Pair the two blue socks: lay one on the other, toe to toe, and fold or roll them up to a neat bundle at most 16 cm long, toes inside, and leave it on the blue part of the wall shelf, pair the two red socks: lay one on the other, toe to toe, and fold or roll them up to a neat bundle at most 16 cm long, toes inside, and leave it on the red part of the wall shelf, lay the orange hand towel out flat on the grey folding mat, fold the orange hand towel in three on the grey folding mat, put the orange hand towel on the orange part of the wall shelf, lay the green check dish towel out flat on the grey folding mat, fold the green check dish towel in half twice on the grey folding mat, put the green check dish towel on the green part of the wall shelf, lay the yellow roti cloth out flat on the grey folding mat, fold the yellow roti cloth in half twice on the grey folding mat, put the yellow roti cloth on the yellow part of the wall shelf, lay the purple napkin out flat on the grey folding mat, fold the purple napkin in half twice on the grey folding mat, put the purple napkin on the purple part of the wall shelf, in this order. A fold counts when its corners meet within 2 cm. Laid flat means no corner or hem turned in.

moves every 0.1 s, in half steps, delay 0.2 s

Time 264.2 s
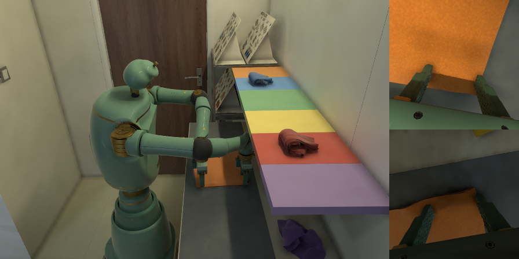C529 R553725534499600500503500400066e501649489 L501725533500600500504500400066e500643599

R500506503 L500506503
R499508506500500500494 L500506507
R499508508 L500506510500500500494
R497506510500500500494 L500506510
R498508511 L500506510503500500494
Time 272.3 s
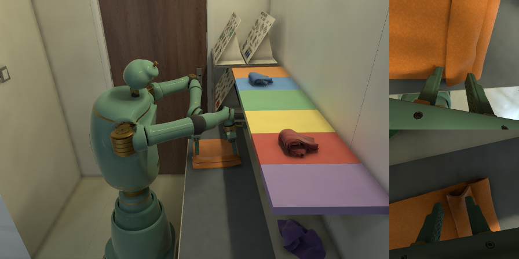C529 R547715581521596481496482402032e496645533 L496715580504593464498464407031e491642668

R495478494510498497495 L504478492520500500495
R495482489509498499500 L503480488517500500500
R496484488509500499500 L503482488516500498500
R497490492 L501490492510500500500
hold
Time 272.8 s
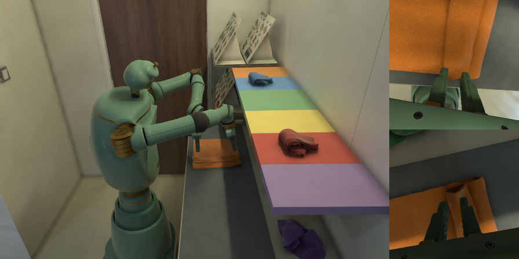C529 R546710579523597489497490401019e499638523 L497710578505598480498480402020e496631656

hold
hold
R499500498507498500515 L499500496510500500514
R497502495517498500531 L501502492521500502531
R497504492520498500500 L502504489526500501500
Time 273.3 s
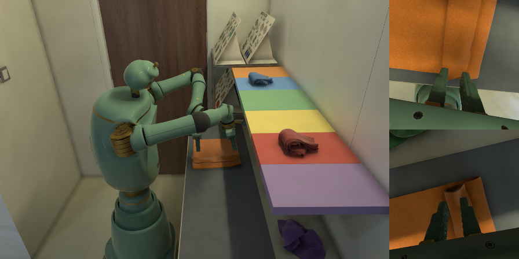C529 R546709579524597493497493400035e500637521 L497709578505599485498486401034e497630653

R499508496521498502519 L501506492527500503519
R498510501523496501500 L501508494528498502500
R497514500524496500520 L502510496530498503520
R499516498526498501500 L502514499531500502500
R498518501523498501500 L500516500530500503500
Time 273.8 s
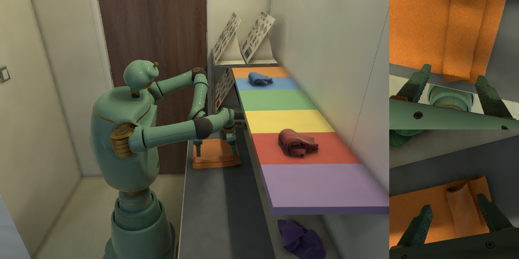C529 R546711578523597512500512401084e502640508 L498711576502600509499509400085e500624633

R500526503514498499500 L500526500518500502500
R500532503 L500536500
R500526503 L498532501
R498518504 L496520505
R497508517 L497510520
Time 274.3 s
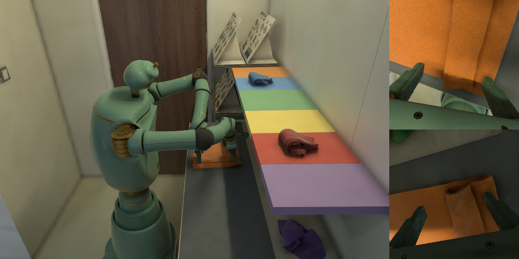C529 R546718579522594525501525403089e502647502 L498718576500596526499526404090e502627622

R497502530e501498532 L499502533
R498498536 L500498537
R502498533 L498498536
R501500529 L498498531
R499500526 L497498527
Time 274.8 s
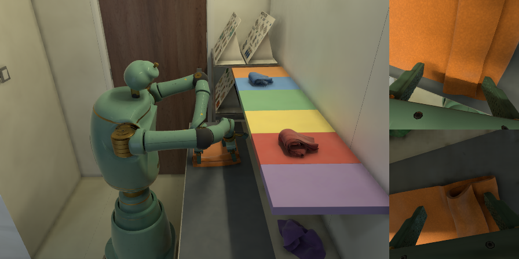C529 R546720585522594525501525403090e502648510 L498720583501597526499526403090e502627629

R499498526 L499498523
R499496523 L500498520
R498496514 L499498513
hold
R500498500
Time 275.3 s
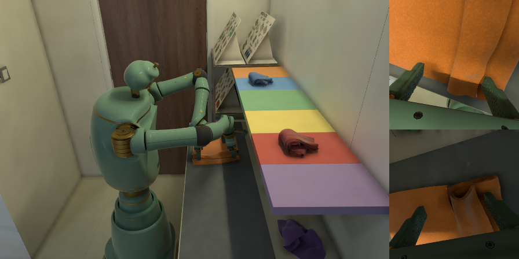C529 R546720592522594525501525403090e502649516 L498720589501597526499526403090e501626635

hold
hold
R498494504503500500500 L498494504503500500500
R498490504 L499490508
R501486504504500499500 L499486508504500499500
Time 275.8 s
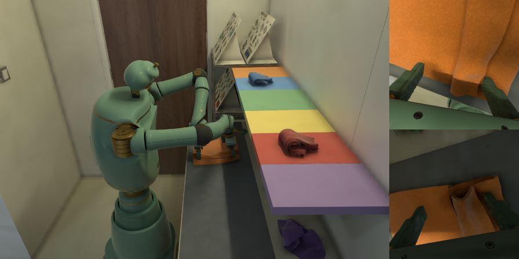C529 R546719592522594526501526403089e502649516 L498719590500596527499527404090e501626634

R500484507504498499500 L499484508504500499500
R500484507506498501500 L499484508506500501500
R500484507507500500500 L499484508507500500500
R499484508507500500500 L500484507507500500500
R499484508507500500500 L499484506507500500500
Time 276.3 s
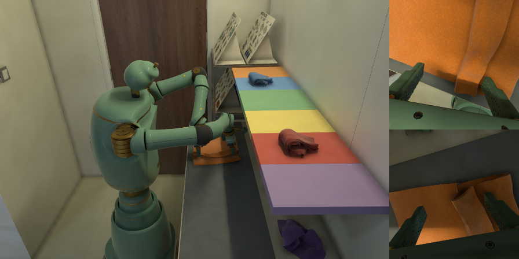C529 R546716594522593530502531405089e502648515 L498715592501595531499531405090e500622634

R498486511 L499486508507500500500
R499490508504498499500 L500490510
R499494506 L500494507503500500500e500502507
hold
hold
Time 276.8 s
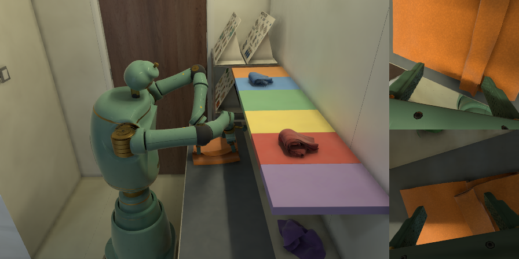C529 R546713596522591535502535406089e502648514 L498713594501593536499536407090e499620633

hold
hold
hold
hold
R499494508503500500500 L499496508503500500500
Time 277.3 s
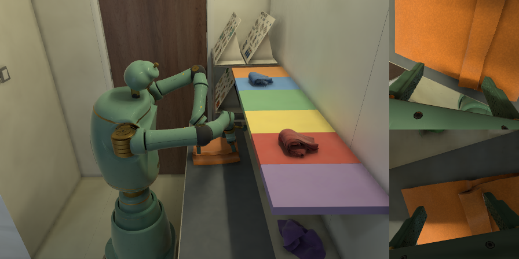C529 R546712596522591535503535406089e502648514 L498712594501593536499536407090e499620633

R498488518506500501500 L499492516504500499500
R498492524506500498500 L498492521504500499500
R499496526504500499500 L498496524506500501500
R500498527504500499500 L498498528504500499500
R498500531 L498498531
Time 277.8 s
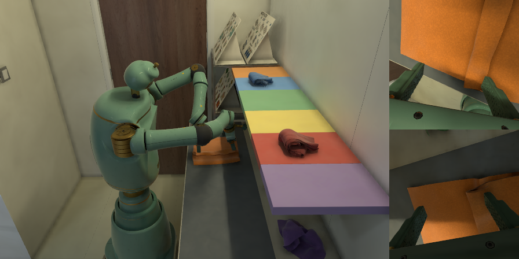C529 R546711601522590538503539408089e501649517 L498711598501592539499539408090e498618635

R498502528 L498500531502500499500
R497504527 L499504530
R500506527500500500500 L501506529
R503504528 L503506528498500501500
R501504526497500500500 L501506526
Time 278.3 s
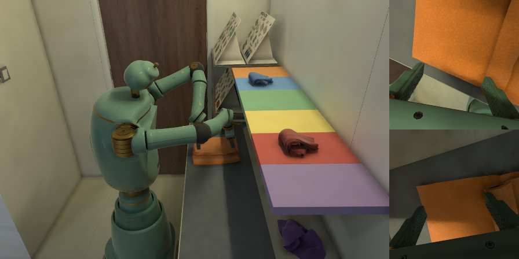C529 R546712608522589540503540408089e500651525 L498712606501591541499541409090e497618642

R500506524 L501506526497500500500
R501506522497500500500 L501504522497500500500
R500506517497500500500 L500504517497500500500
R500504510
L498500501
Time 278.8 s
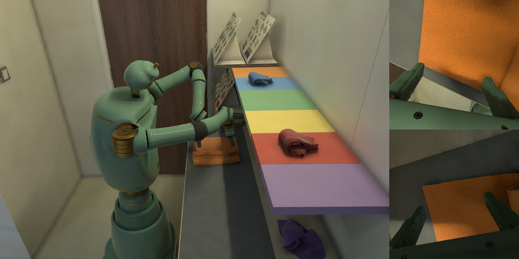C529 R546714616522590537503537407089e496654535 L499714614501593538498538408090e495620650

hold
hold
R500488493 L491492494498500501500
R501476484e507476483 L483484487496500501500
R502474479 L484484482
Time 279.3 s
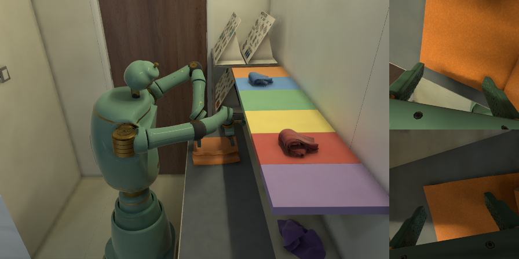C529 R547714616522590537503537407089e496654534 L498714614501593538499538407090e494620650

R500478476 L485488479497500500500
R500490473497500500500 L489494478496500501500e503504498
R502496469496502501500 L494498475493500500500
R500498466496502501500 L496500471493500500500
R500496458496500501500 L498498467493500500500
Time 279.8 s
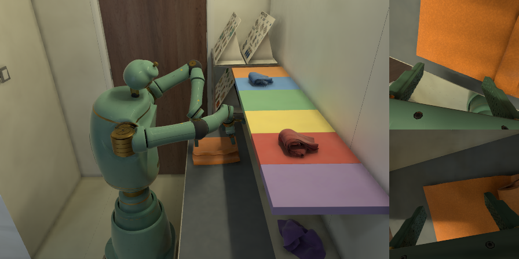C529 R547709609522591536503536407089e499648527 L495711608501594534498534406090e495618649

R499498454493500500500 L500500463493500500500
R497500455493500500500 L499504464493500500500
R497504458496500501500 L499506464493500500500
R496510461 L499512464494500499500
R498520470498500501500 L499522471494500499500
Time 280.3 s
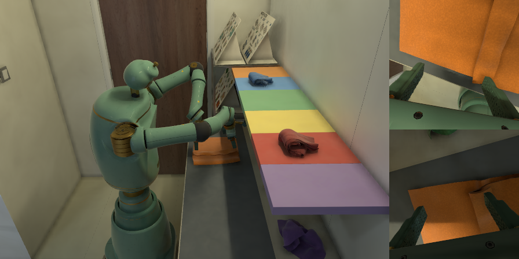C529 R547709598523592531502532405089e501646516 L495711599500596528498528404090e497620643

R499530481 L499530478
R499538496 L497534490
R498538504 L496532501
R499520516503500500500 L496518515
R501502529504500499500 L497506527
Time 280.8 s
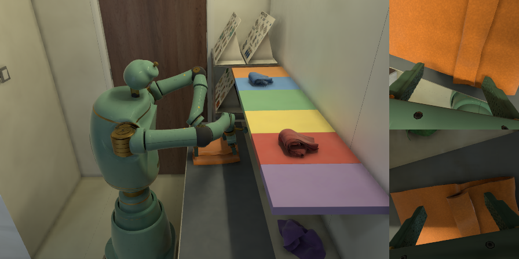C529 R547717592522593530502531405089e502650513 L495719593500597525499525403090e500626639

R500496534506500498500 L499498533500500500500
R502494533507500500500 L500494534503500500500
R501494532507498500500 L501494532506500501500
R500496527 L499494526506500501500
R499496516502500499500 L499494516
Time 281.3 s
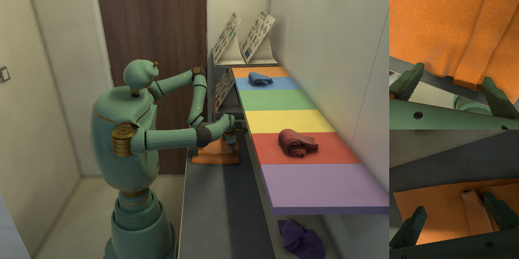C529 R547718600522591535502536407089e500653519 L495720601500597526498526403090e498625646

Re502492503 L499496506502500499500
R500498500
hold
hold
hold
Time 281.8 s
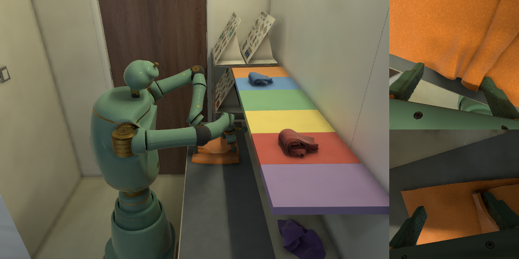C529 R548718603522591536502537407089e500653521 L495719603500596528498528404090e498625647

hold
R497498507 L500502493
R496496515 L501502484497500500500
R492494520 L500502480
R492494523 L500502476497500500500
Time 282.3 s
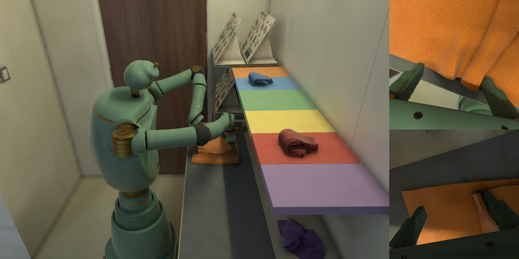C529 R547717605522591536503537407089e500653523 L495720602500596527498527404090e498625646

R492496523497500500500 L500502473497500500500
R490500520496502501500 L500502473497500500500
R487500519494502499500 L499502474
R487500519494500499500 L497502475498500501500
R487500517494500499500 L498502480
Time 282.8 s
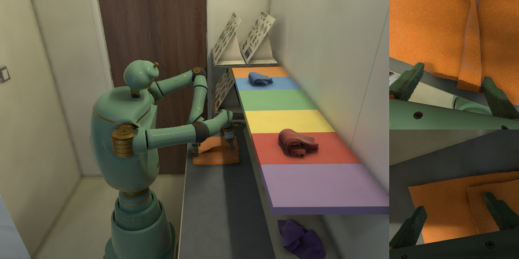C529 R545717610522591534502535406089e498653530 L495720596501597525499525403090e500626640

R487502512496500501500 L498502484
hold
R496500501
hold
hold
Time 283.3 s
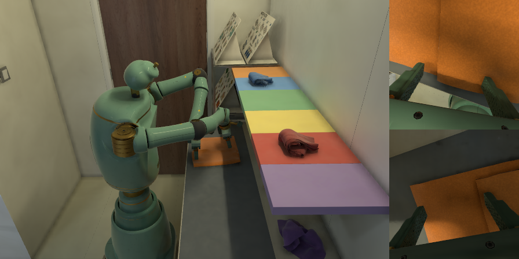C529 R542717613522593531502531405089e496653534 L495721591500597525499525403090e501627637

R508506494 L499496498
R516512488497500500495 L498490497499500498495
R519500482494502499500 L499484491494500499500e497498510
R516484478493502500494 L498480487493500500494
R511474475488502501500 L498478480490500500500
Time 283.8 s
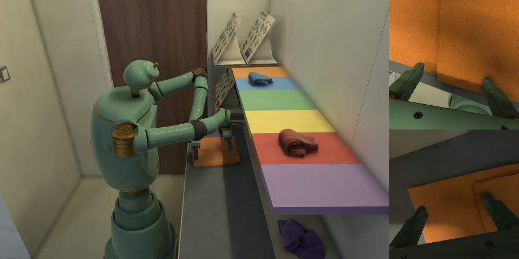C529 R545719612522593529502530404084e496654534 L495719591501597524499524403085e500626638

R507468468486502501494 L499476474487500499494
R502474462484502502500 L500478476487500499500
R500482456484502502494 L499480478489500498494
R497488451484500502500e506474478 L500480480489500498500
R499488444484500502494 L500482483489500498494
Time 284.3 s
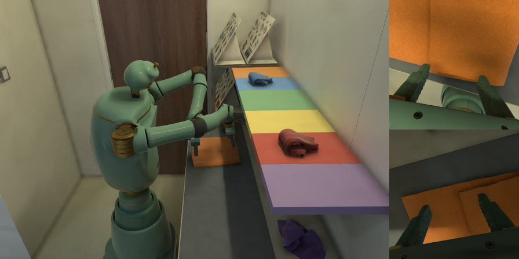C529 R547712602522596516499517401066e497648532 L494713584502599512499512401068e499624640

R498490445484502502500 L499486486489500498500
R496492446486502501495 L500490490489500498494
R495494449487502502500 L502490496492500499500
R496494454490502503500 L500492497492500499500
R496496471494500502500
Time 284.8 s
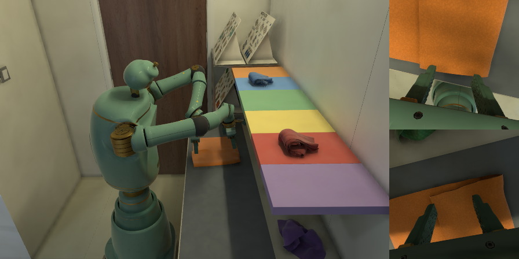C529 R547710588521598504499504400055e500642524 L495710581503600503499503400056e498623644

L499498498
hold
hold
hold
hold
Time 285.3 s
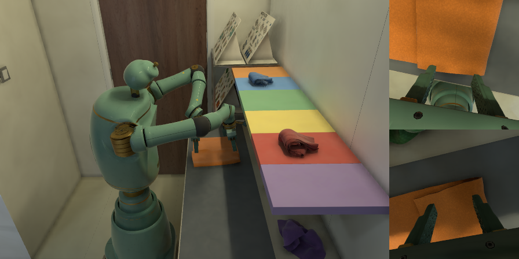C529 R546709583520598500498500400055e500641521 L495709581503600500499500400056e498623646

B500502500
B500510500
B500521499
B499531499
B499540500
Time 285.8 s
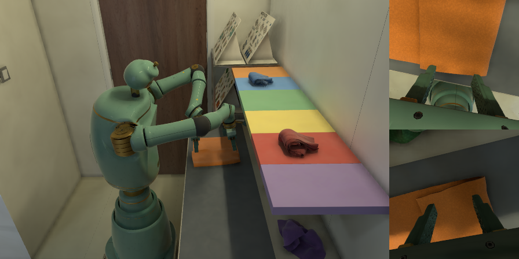C529 R546709587520598500498500400055e500641526 L495709585503600500499500400056e498623650

B499546499
B499550499
B499551499
B499549499
B499545499
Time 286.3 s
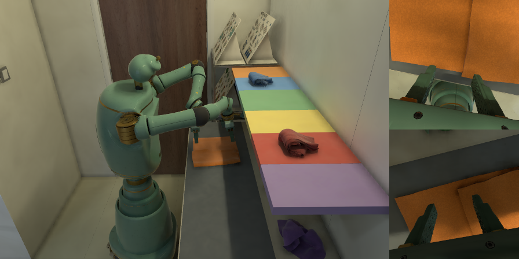C529 R546709616520598500498500400055e500641551 L495709613503600500498500400056e498623675

B499538499
B499529500
B500519500
hold
hold
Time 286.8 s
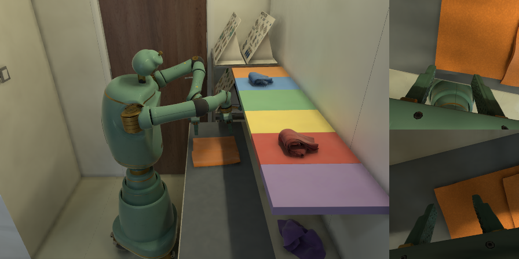C529 R546709631520598499498500400055e500641569 L495709629503600500498500400056e498623694

hold
hold
hold
hold
hold
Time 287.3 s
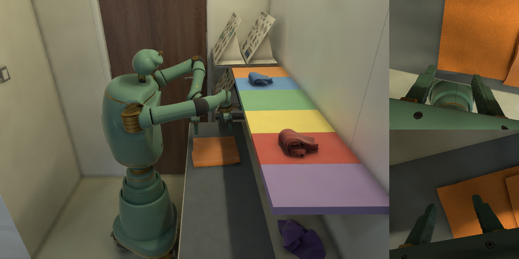C529 R546709631520598500498500400055e500641570 L495709629503600500498500400056e498623694

hold
hold
R502512506498498504500 L496514508498498501500
R504526512497496510500 L495528513497494502500
R506534515495494511500 L496532515495494503500
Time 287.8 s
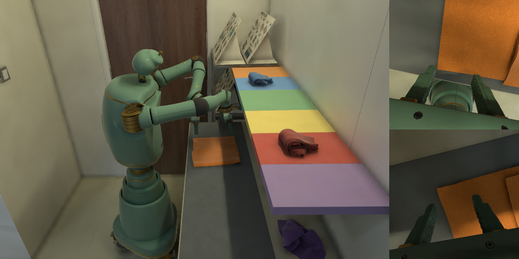C529 R547711632518598499499499400055e500643571 L495711630503600499499499400056e498624695

R505532511494494509505 L499534513495494503505
R502530506496496508500 L499532506497496502500
R503532500499498508497 L498532501497496502497
R502534499500500507500 L498534501
R498532501499500506500 L497530502500500500500
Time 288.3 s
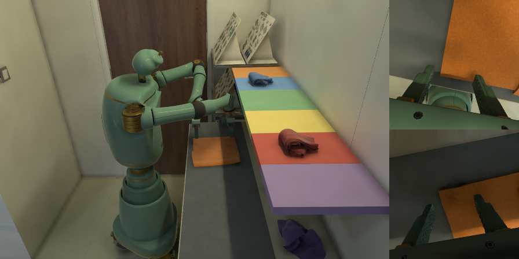C529 R548720634509600496502496400057e496653582 L494720632500600496504496400059e499632698

R498520501 L497518500
hold
hold
hold
hold
hold
